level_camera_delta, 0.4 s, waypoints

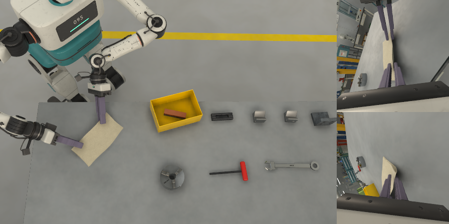R -270 1283 375, 76 65 -7, -56 70 44, 13. L -183 1280 484, 8 57 -81, -56 70 44, 10. Camera 1306, 8 92 38, 100 -8 0

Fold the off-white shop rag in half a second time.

R497496501500500500502 L500497503500500500505
